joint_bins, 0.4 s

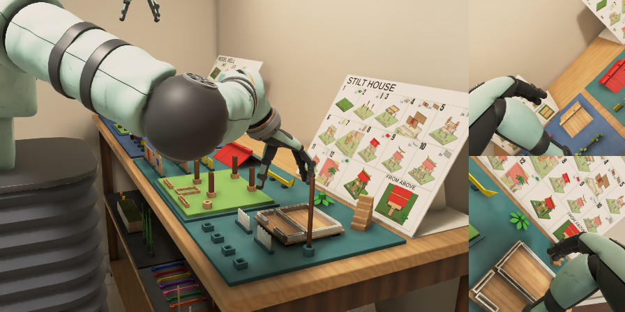R joints 44 58 -51 114 59 -86 90, 490 -218 106, 0 0 -100, 100 -2 0, 81, tips 12 -11 103, 18 89 104, 4 89 105. L joints -12 98 47 115 125 -99 58, 375 416 410, 0 0 -100, -100 0 0, 81, tips 13 10 103, 18 -89 104, 3 -90 105. Torso joints 303. Base. Camera 77 -902 388, 40 87 -28, 91 -41 0

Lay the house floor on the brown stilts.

124 127 125 121 120 140 122 195 128 140 129 128 116 129 128 119 128 128 128 128 128 128 128 128 255 128 128 128 128 128 128 128 128 128 128 128 128 128
